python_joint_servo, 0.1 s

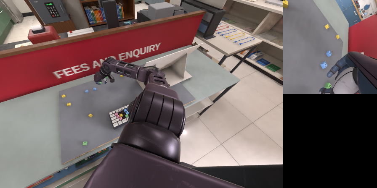R joints 7 58 -3 84 67 -54 -42, 477 -452 76, 12 -26 -96, 87 50 -3, 14, tips 12 21 104, 12 58 106, 6 37 62, -9 34 56, -18 32 50. Torso joints 663. Base. Head -72 54. Camera 72 -73 624, 18 -55 -81, -95 -30 0
arm.servo_j([0.123, 1.007, -0.047, 1.468, 1.164, -0.943, -0.734])
arm.gripper.move(0.014)
arm.move_thumb(0.012, 0.021, 0.104)
arm.move_index(0.012, 0.058, 0.106)
arm.move_middle(0.006, 0.037, 0.062)
arm.move_ring(-0.009, 0.034, 0.056)
arm.move_little(-0.018, 0.032, 0.050)
torso.move(0.663)
base.move(0.000, 0.000, 0.000)
head.move(-1.264, 0.948)

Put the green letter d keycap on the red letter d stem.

arm.servo_j([0.307, 0.949, -0.123, 1.250, 1.219, -0.962, -0.911])
arm.move_index(0.012, 0.058, 0.105)
arm.move_ring(-0.009, 0.034, 0.055)
